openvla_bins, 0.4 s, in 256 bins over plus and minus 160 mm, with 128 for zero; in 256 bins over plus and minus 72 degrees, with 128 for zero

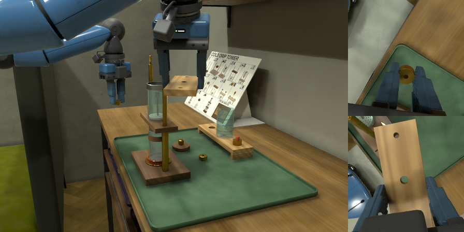R 18 -70 572, 4 80 59, 99 4 -13, 57. L -192 -55 990, 0 96 29, 74 -19 64, 22. Base. Camera 378, 0 -96 -29

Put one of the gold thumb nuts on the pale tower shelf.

130 71 166 128 116 124 129 128 128 128 128 128 128 0 128 128 128
